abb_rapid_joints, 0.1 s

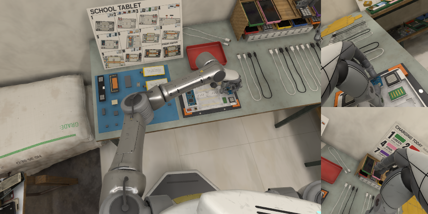R joints 83 81 -42 96 -95 92 -145, 593 -325 465, 0 0 -100, 100 0 0, 104, tips 9 -10 133, 25 112 135, 7 113 135, -11 113 131. L joints 62 10 -61 77 84 -55 -15, 570 -215 35, -25 -15 -96, -12 99 -12, 9, tips 17 -32 122, 19 -65 125, 7 -48 70, -11 -45 63. Torso joints 732. Base. Camera 159 132 956, 36 -1 -93, -6 -100 -1
T_ROB_R: MoveAbsJ [82.6,80.9,-41.6,96.1,-95.5,91.9,-145.4], vmax, fine, tool0;
T_ROB_R: g_MoveTo 103.7;
T_ROB_R: Set_thumb [8.8,-9.9,133.1];
T_ROB_R: Set_index [24.9,112.2,134.9];
T_ROB_R: Set_middle [6.5,112.7,135.3];
T_ROB_R: Set_ring [-11.4,113.1,131.4];
T_ROB_L: MoveAbsJ [62.1,10.0,-61.0,76.7,84.3,-55.2,-15.3], vmax, fine, tool0;
T_ROB_L: g_MoveTo 8.6;
T_ROB_L: Set_thumb [16.7,-32.0,121.7];
T_ROB_L: Set_index [18.9,-65.3,124.7];
T_ROB_L: Set_middle [7.2,-48.4,69.7];
T_ROB_L: Set_ring [-10.8,-45.2,62.6];
Set_torso [731.7];
Set_base [0.0,0.0,0.0];

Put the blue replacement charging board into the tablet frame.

T_ROB_L: MoveAbsJ [62.0,8.3,-61.2,74.2,83.7,-54.2,-16.5], vmax, fine, tool0;
T_ROB_L: g_MoveTo 0.0;
T_ROB_L: Set_thumb [17.5,-36.6,120.4];
T_ROB_L: Set_index [19.7,-59.5,122.3];
T_ROB_L: Set_middle [7.2,-47.9,70.0];
T_ROB_L: Set_ring [-10.9,-45.3,63.0];
Set_base [0.0,-0.1,0.0];
